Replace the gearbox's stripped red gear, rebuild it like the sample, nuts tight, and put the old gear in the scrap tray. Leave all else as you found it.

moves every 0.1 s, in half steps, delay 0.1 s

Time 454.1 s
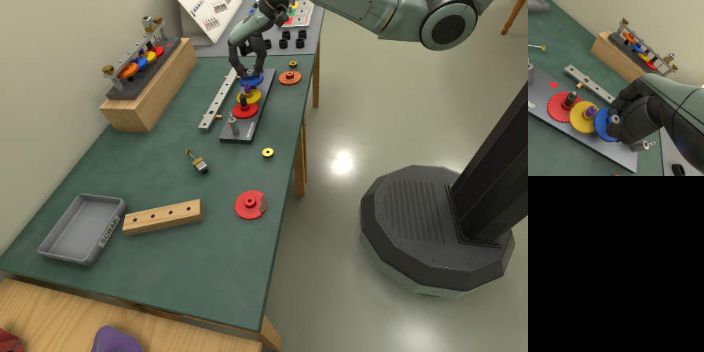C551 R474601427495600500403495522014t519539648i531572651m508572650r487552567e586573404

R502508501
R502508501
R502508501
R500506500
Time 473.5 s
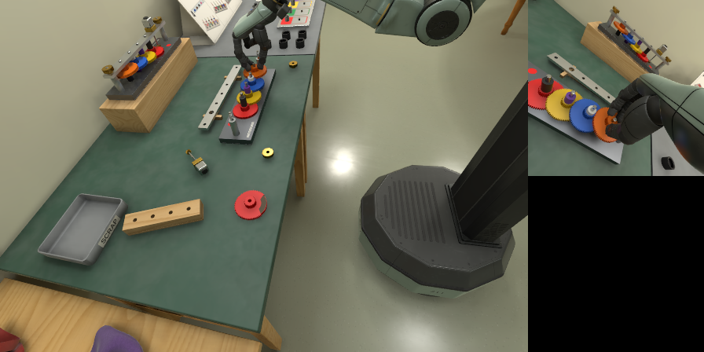C551 R476602440496600501403496523014t520537649i531572650m508569650r487551567e586572408

R500504500
R499504502
R499504502
R499504502
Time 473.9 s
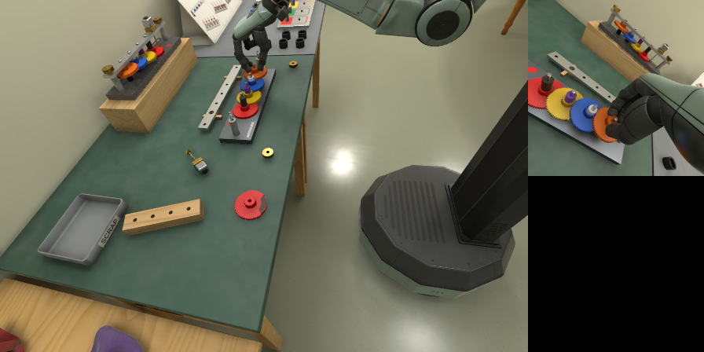C551 R476603440496600501403496523014t520537649i531572650m508569650r487551567e586572408

R500500500
hold
hold
hold
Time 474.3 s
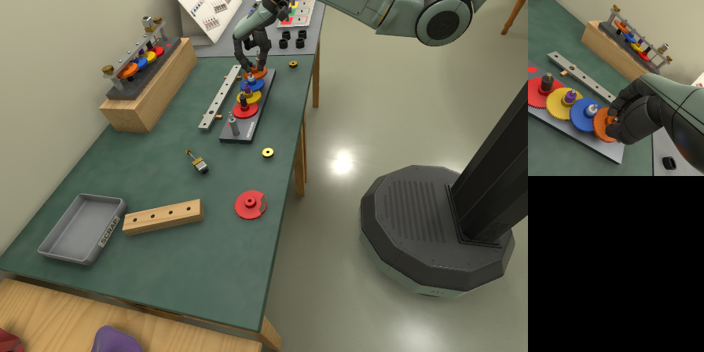C551 R476603440496600501403496523014t520537649i531572650m508569650r487551567e586573408

Rt500512496i500495498m499496498
hold
Rt500508498i499496499m500497499
Rt501502500i499499500m501499500
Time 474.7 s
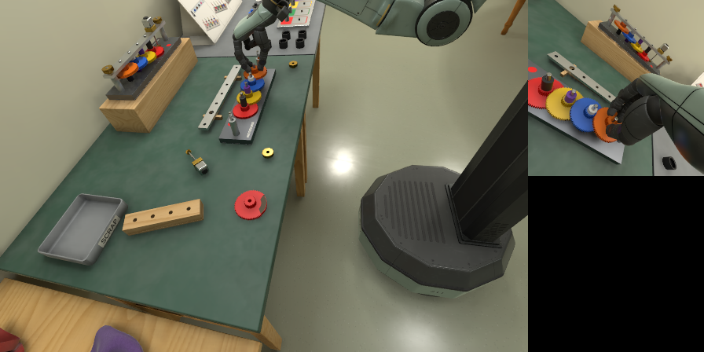C551 R476603440496600501403496523014t519538649i532571650m507569650r487551567e586573408

Rt501499500i499500500m501500500
Rt501499500i500501500m500501500
Ri500501500
Rt500499500i500502500m500502500
Rt500497500i500504500m500504500
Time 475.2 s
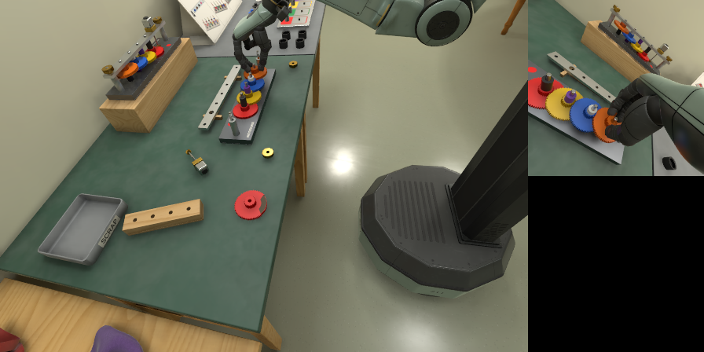C551 R476603440496600501403496523017t520535649i531573651m508570650r487551567e586573408

Rt500493500i500507500m500509500r500498504
Rt500495500m500509500r500497507
Rt500498500r500498509
Rt500502500r500499507
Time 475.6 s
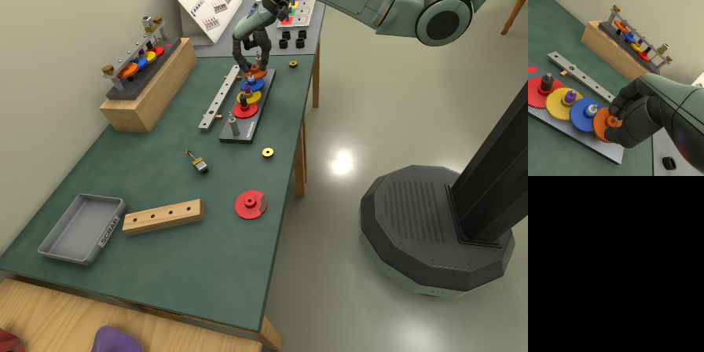C551 R476603440496600501403496523030t519530649i531579650m508578650r487549571e586573408

Rr500500505
hold
hold
R500494500r500500501
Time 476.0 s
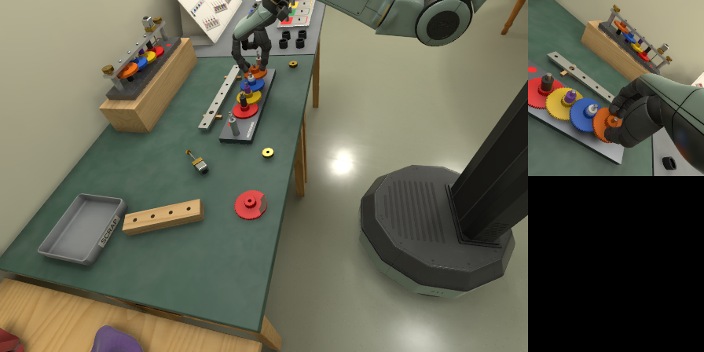C551 R476603440496600501403496523030t520531649i531580651m508581650r487548579e586573408

R500486500
R500474500
R498466499
R492464497t500499499i499502499m500501499
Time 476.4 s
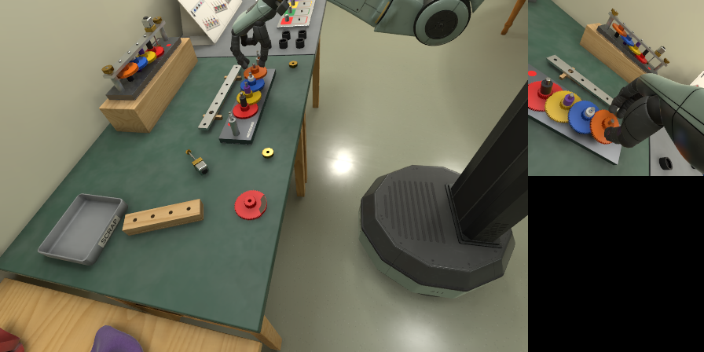C551 R476599440496600501403495523030t520532649i531580651m508581650r487548580e586572408

R485468493t500500499i499500499m500500499
R473480490t500498500i500502500m500502500
R463490488498502499500i500502500
R457498486t500497500i500503500m500503500
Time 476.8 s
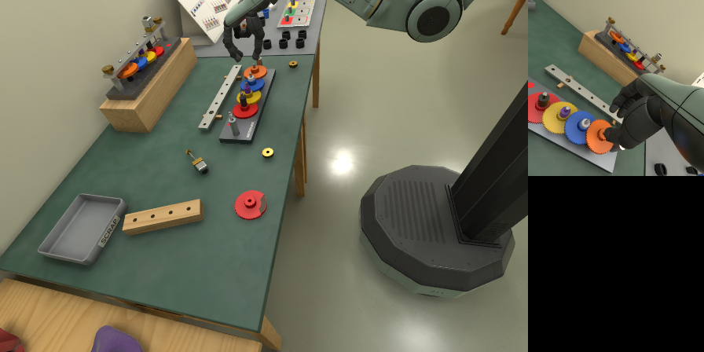C551 R472593438496600501403496523032t519531649i531582650m508582650r487548580e581570409

R455500485i500501500
R456500483500502500500t500498500i500502500m500502500
R458498484500502500500t500498500
R458498484500502500500t500498500i500502500m500502500
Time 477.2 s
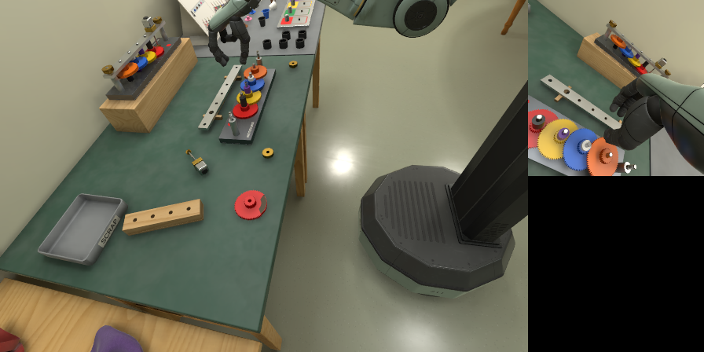C551 R462593435497600500403497525037t519528649i531584650m508584650r487548580e573566409

R458502484500502500500
R459506485500502500500t500498500i500502500m500502500
R462512489500502500500t500499500
R472526491
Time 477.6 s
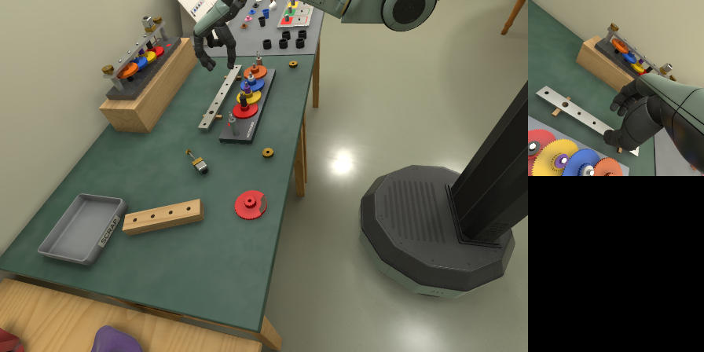C551 R452594432498600500403498526041t519526648i531586650m508586650r487548580e565561408

R481536492
R489542495
R495544497
R499544497
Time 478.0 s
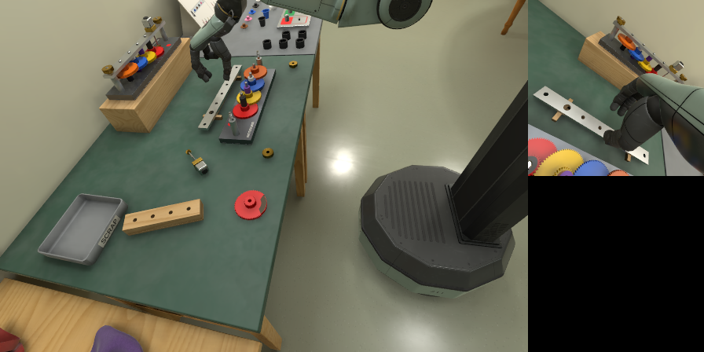C551 R448603430498600500404498526042t519526648i531587650m508587650r487548580e563560408

R501538498
R503528499
R502520501
R502510501
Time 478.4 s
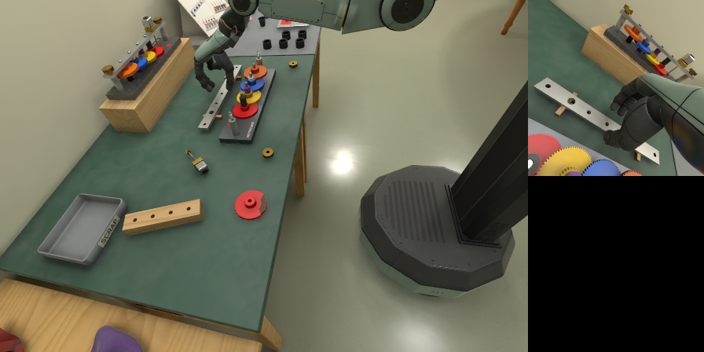C551 R449610430498600500404498526042t519526648i531587650m508587650r487548580e564561407

hold
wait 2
Rt500501500i500499500m500499500
R500504500t501503500
R500508500t501507499i500497499m500497499r500500497
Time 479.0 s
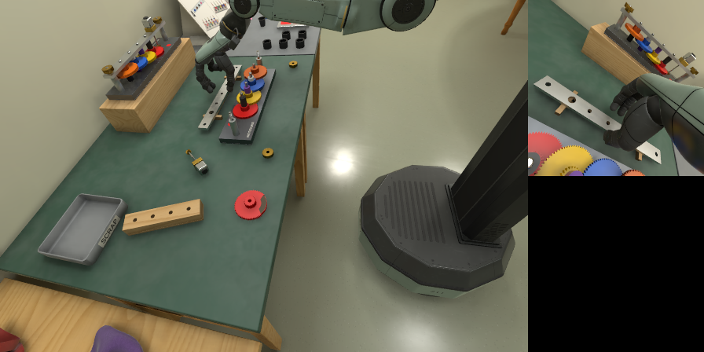C551 R449611430498600500404498526041t519526648i531586650m508586650r487548580e564561407

R500510500t500501500i500499500m500499500r499500500
R500510500t500498500r500500501
R500510500
R501510498
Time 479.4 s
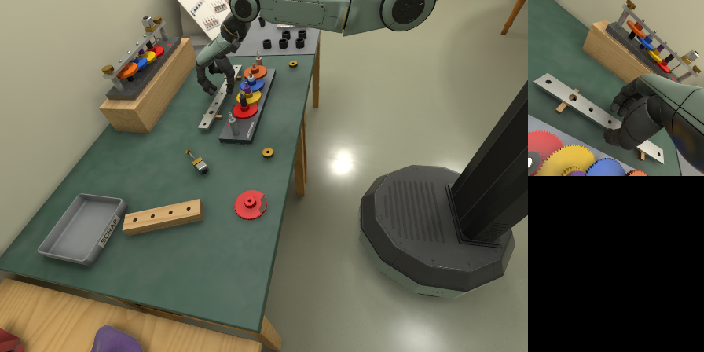C551 R449613430498600500404498526038t520528648i531585650m508585650r486548580e564561407

R501510498
R500508500
R498506499
R498506499
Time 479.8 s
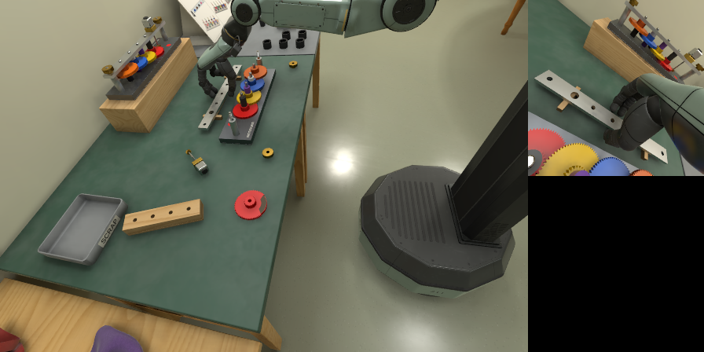C551 R449615430498600500404498526039t520527648i531585650m508585650r487548580e564561407

hold
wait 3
Rt500501500i500499500m500498500
R500498500t500504500i500495500m500495500
hold
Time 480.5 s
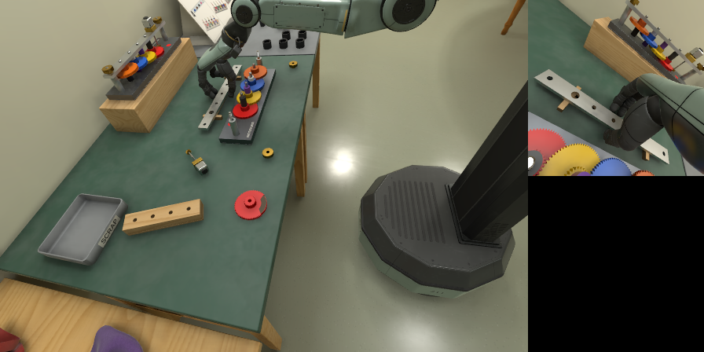C551 R449616430498600500404498526038t520527648i531585650m508584650r487548580e564561407

Rt500504500i500495500m500495500
Rt500503500i500495500m500495500
Rt500503500i500495500m500495500
Rt500498500i500495500m499500500
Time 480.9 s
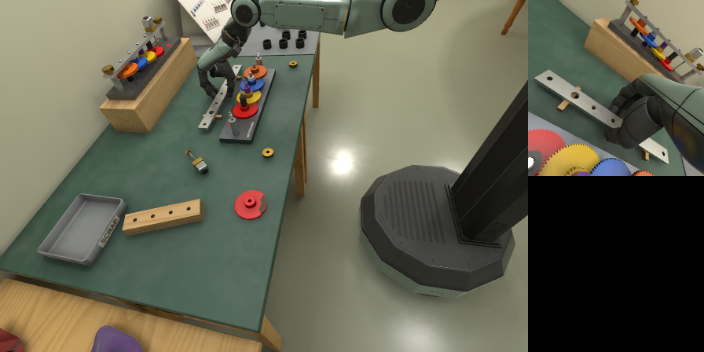C551 R449616430498600500404498526028t520531648i531578650m508578650r487548580e564561407

Rt501510498i499496499m499495498r500500498
Rt502522494i499491497m499490496r500500496
Rt503532489i498487495m500486494
Rt503530490r500500496
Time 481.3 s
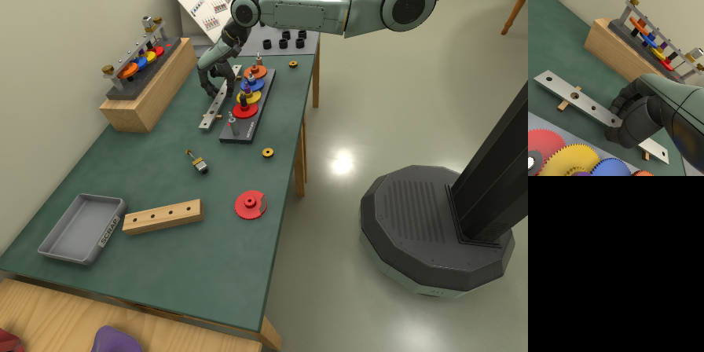C551 R449616430498600500404498526025t520533648i531576650m508577650r487548577e564561407

Rt503530490i498485495m499485494r500500497
Rm499485494r500500497
Rr500500497
hold
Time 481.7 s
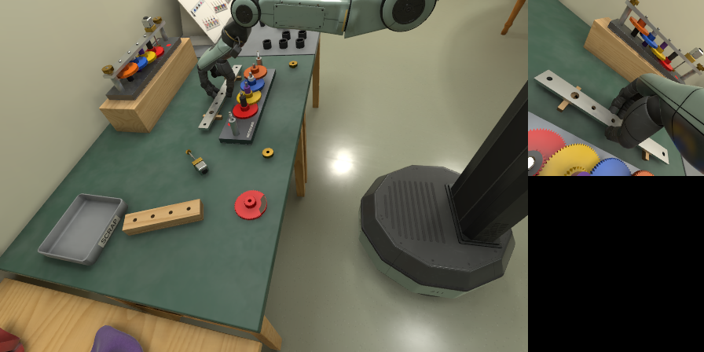C551 R449616430498600500404498526024t520533648i531576650m508576649r487548573e564561407

Rr500501497
R500494500
R499488502r500501497
R500480500
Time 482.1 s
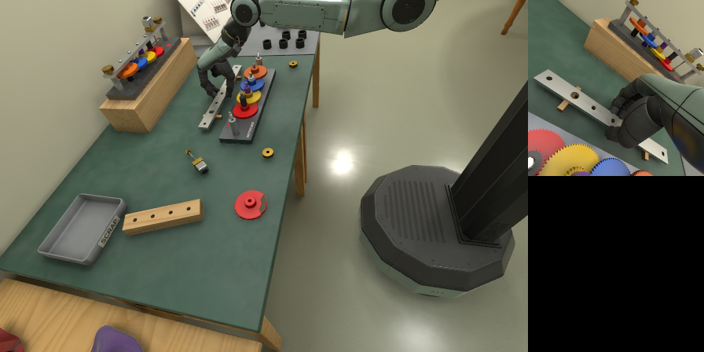C551 R449615430498600500404498526024t520533648i531576650m508576649r487549570e564561407

R503474499r500501498
R503468499
R503464499r500502499
R502462497
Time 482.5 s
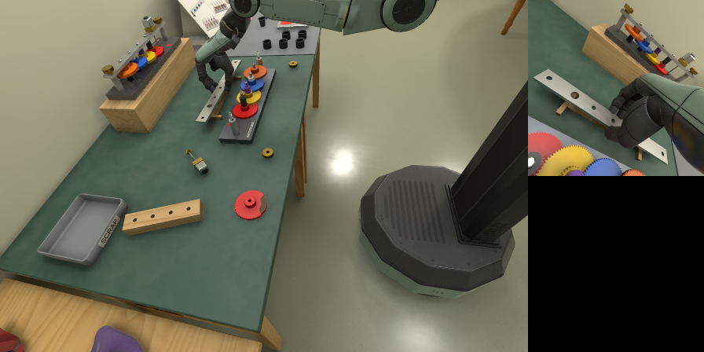C551 R449609430497600500404497526024t520533648i531576650m508576649r487551568e564561407

R502464497
R501462498
R503460499
R505464496
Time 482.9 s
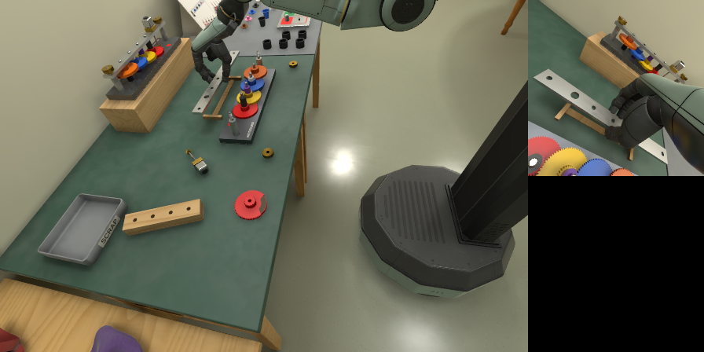C551 R449601429497600500404497526024t520533648i531576650m508576649r487552567e564561407

R507472493
R515478488498498499500
R523480484
R527484484500496500500
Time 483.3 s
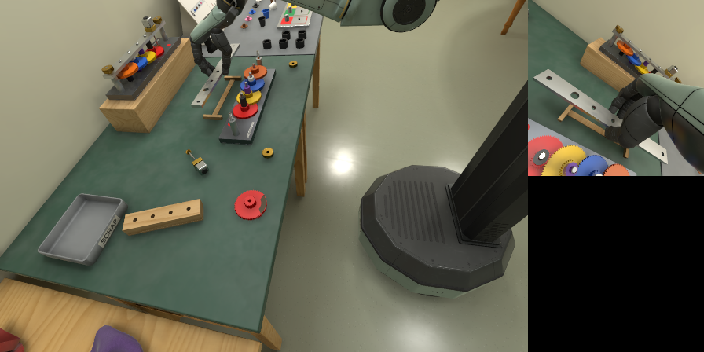C551 R452595427498600500403498526024t520533648i531576650m508576649r487552567e564561407

R529486485
R530490484
R527488480500498500500
R529492478
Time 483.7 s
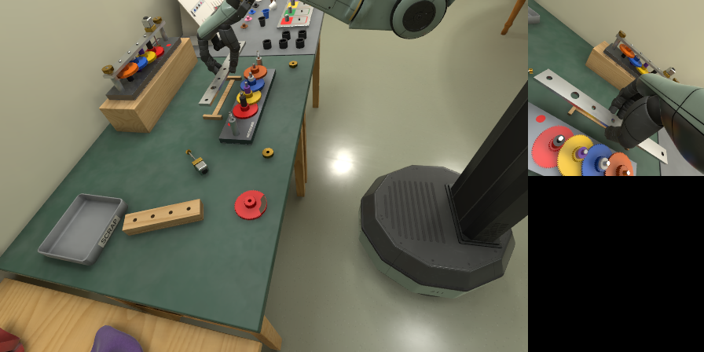C551 R458593423497600500403497524024t520533648i531576650m508576649r487552567e569564405

R529496481
R531500482499498497500
R530500484
R529500485
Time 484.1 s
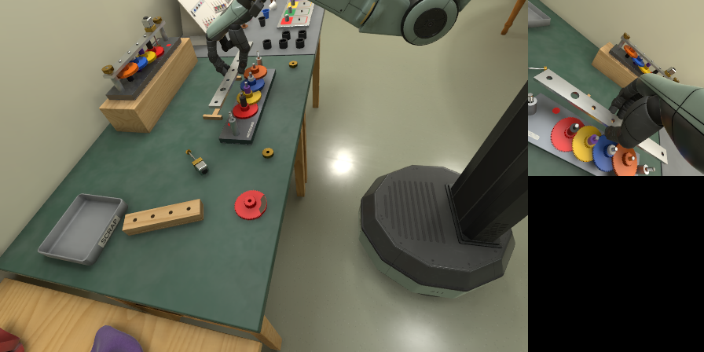C551 R465592419497600500403497523024t520533648i531576650m508576649r487552567e575568403

R526500486
R522504488
R517508492
R511510498
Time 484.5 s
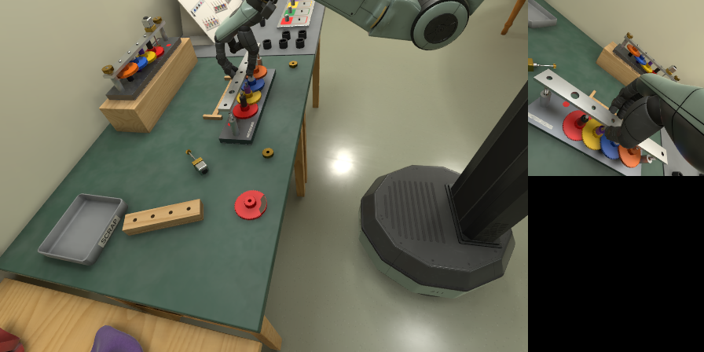C551 R470593416498600500403498523024t520533648i531576650m508576649r487552567e579570401

R503510502
R499506502
hold
hold
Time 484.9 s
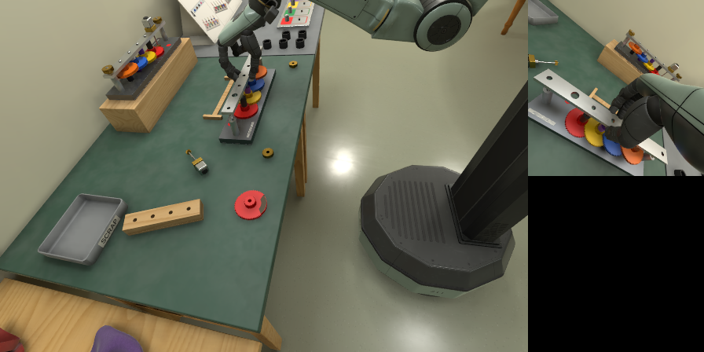C551 R471595416498600500403498522024t520533648i531576650m508576649r487552567e581571401

hold
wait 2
R499498502503502499500
R499498502504502501500
R499500502
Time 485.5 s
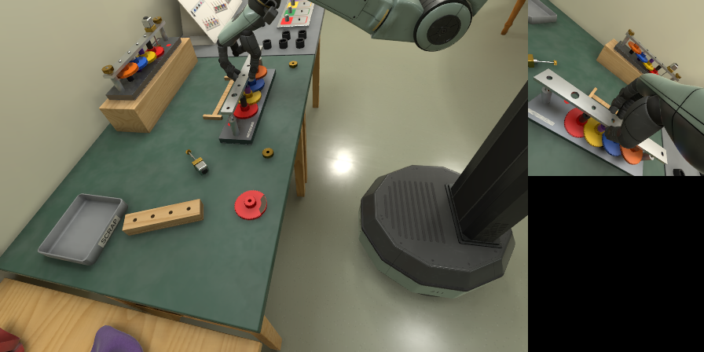C551 R471595416498600501403498523024t520533648i531576650m508576649r487552567e581571401

R500502500
R502502501
R502502501
R500502500
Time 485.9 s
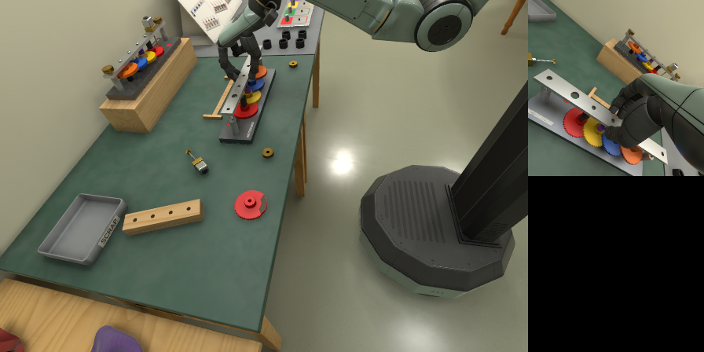C551 R471596417498600502403497523024t520533648i531576650m508576649r487552567e581571401

R500502500
hold
R502502501
R500504500
R500498500
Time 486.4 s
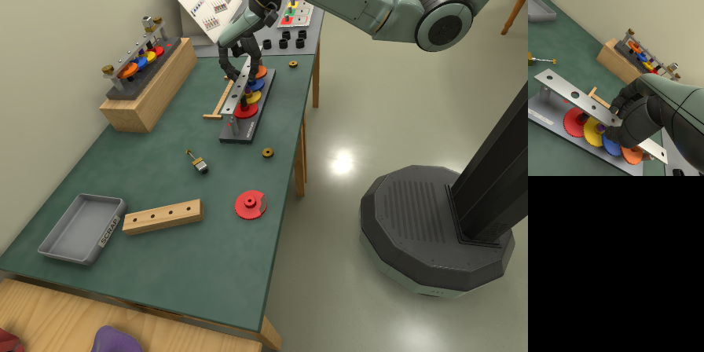C551 R471596417498600502403497523024t520533648i531576650m508576649r487552567e581571401

hold
hold
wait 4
R501498498
R502498497501498498500
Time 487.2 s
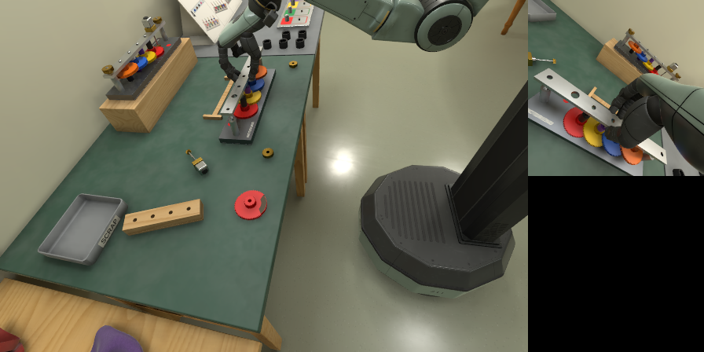C551 R471596417498600502403497523024t520533648i531576650m508576650r487552567e581571401

hold
hold
hold
R502500501
R502502501
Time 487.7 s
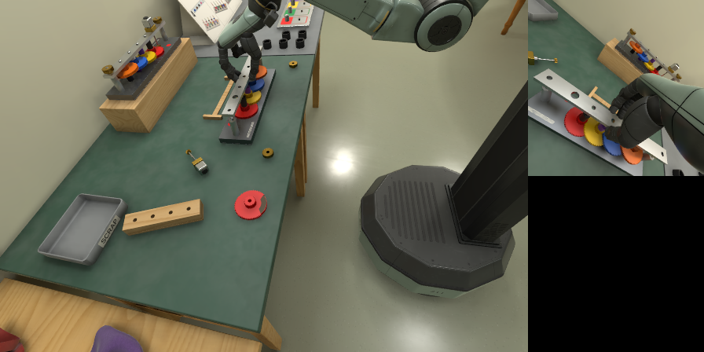C551 R471596416499600502403498522024t520533648i531576650m508576650r487552567e581571401

hold
R500502500
hold
R503500499t504531489
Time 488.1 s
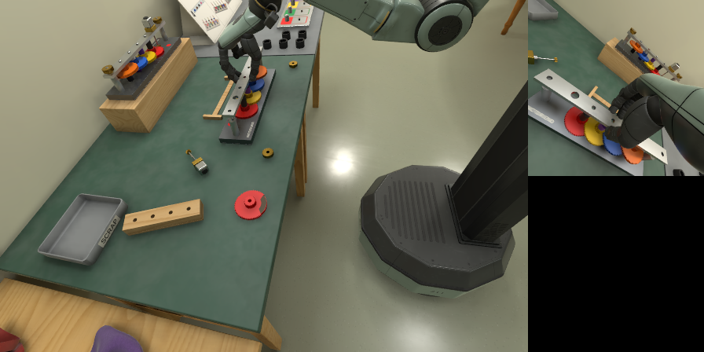C551 R471597417499600502403498522024t520533648i531576650m508576650r487552567e581571401

R503500499
hold
R500502500
R500504500
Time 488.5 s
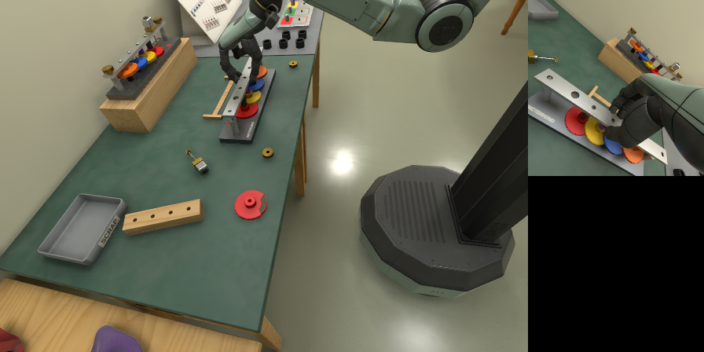C551 R471597416498600502403498522024t520533648i531576650m508576650r487552567e582571401

hold
R501500498
R501500498
R500500500
hold
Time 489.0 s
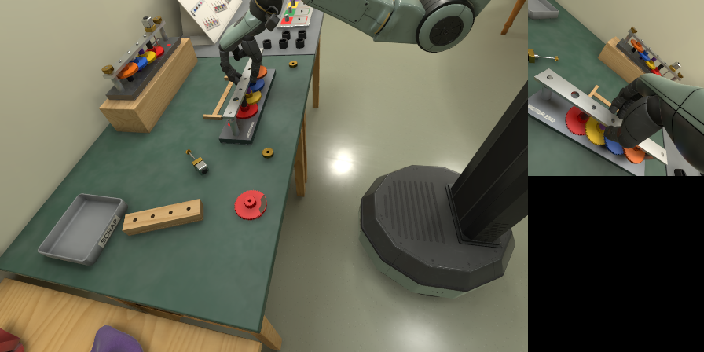C551 R471598416499600502403498522024t520533648i531576650m508576650r487552567e582572400

hold
hold
R500500500
R500502500
R500502500
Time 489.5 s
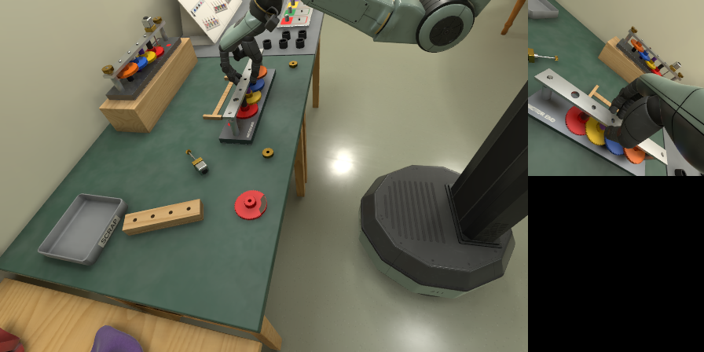C551 R471598416499600502403498522024t520533648i531576650m508576650r487552567e582572400

R499502502
R499502502
R500502500
R500502500
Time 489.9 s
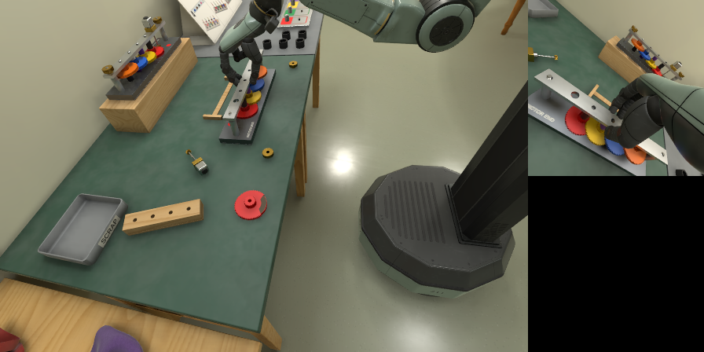C551 R471599417499600502403498522024t520533648i531576650m508576650r487552567e582572401

R500502500
R500502500
R500504500
R502504501
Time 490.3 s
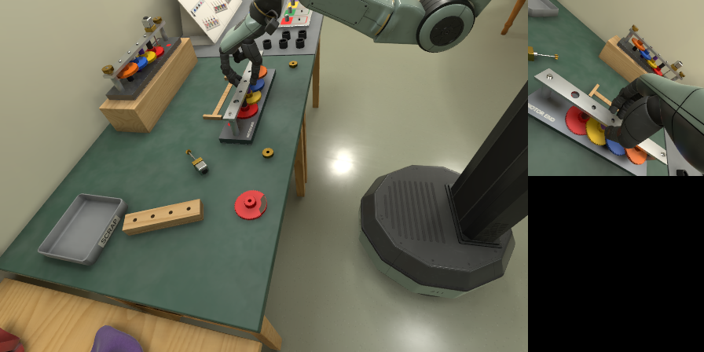C551 R471600417499600502403498522024t520533648i531576650m508576650r487552567e582572401

R502502501
R502502501
R502502501
R500504500
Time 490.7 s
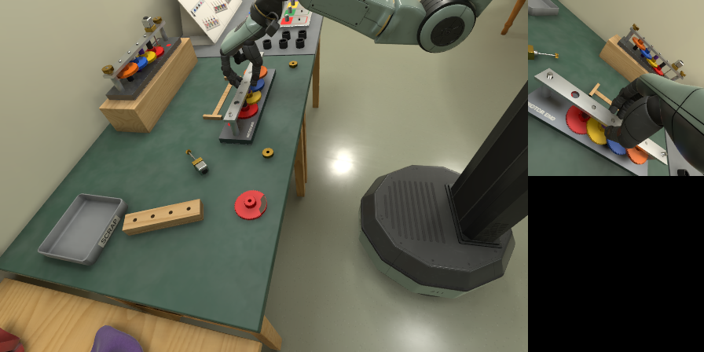C551 R471601417499600502403498522024t521533648i531576650m508576650r487552567e583572400

R500504500
R500502500
R500500500
R500502500
R500502500
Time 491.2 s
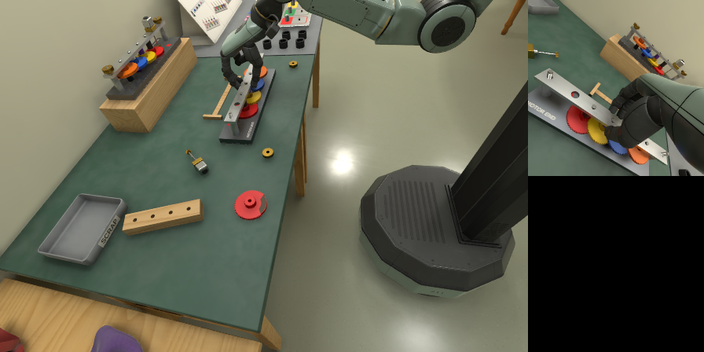C551 R471602417499600502403498522024t520533648i531576650m508576650r487552567e583572400

R500498500
Rt502531490i498486496m499486495
hold
hold
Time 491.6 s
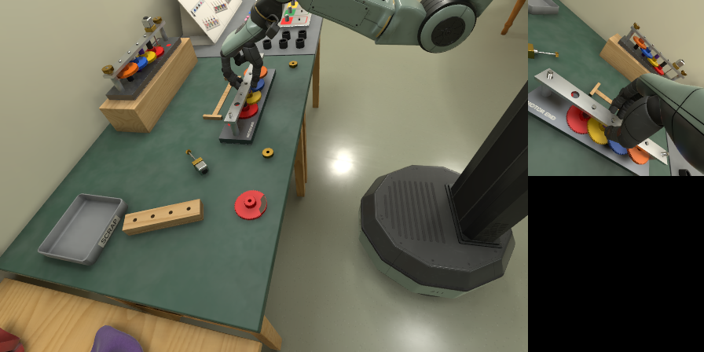C551 R471602417499600502403498522024t520533648i531576650m508576650r487552567e583572400

R500500500
hold
Rt502527491i498486496m499486495
R500502500t501513497i499494499m499494498
Rt500499500i500501500m501500500
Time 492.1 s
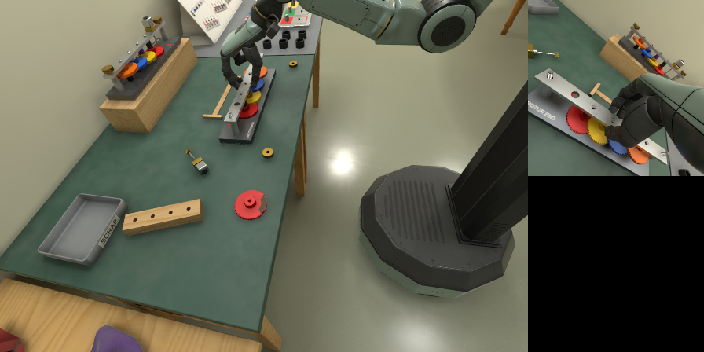C551 R471602417498600502403498522024t520534648i531577650m508577650r487552567e583572400

Rm500501500
Ri500501500m500501500
Rt500500499i500501500m500501500
Rt500499500i500502500m500502500
Rt500495500i500506500m500506500r500499502
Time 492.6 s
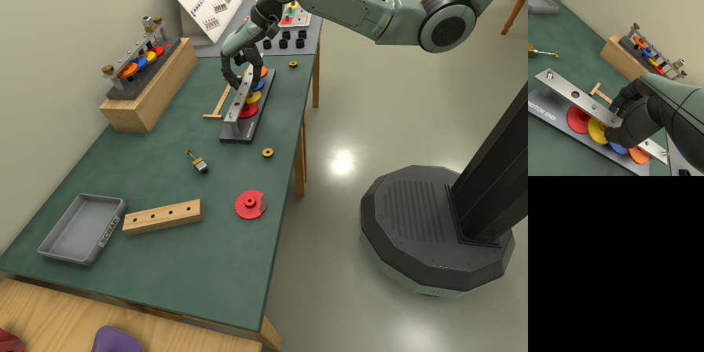C551 R471602417499600502403498522029t520531648i531579650m508579651r487552567e583572400

Rt500493500i500507499m500507499r500498506
Rt500496500r500497508
Ri500502500r500498508
Rr500499506
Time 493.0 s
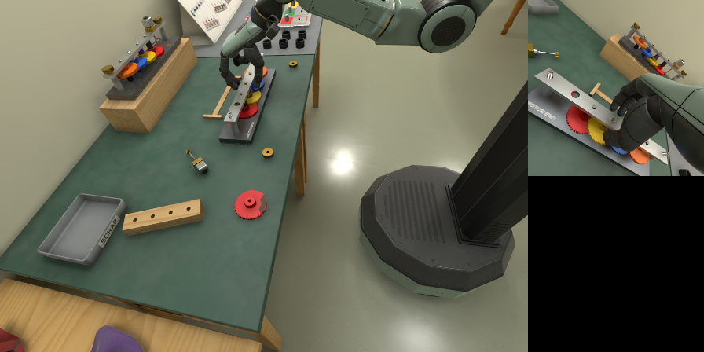C551 R471602417499600502403498522041t520526648i531586649m508586650r487549574e583572400

Rr500500504
hold
Rm500499500
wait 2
R500492500t499501500
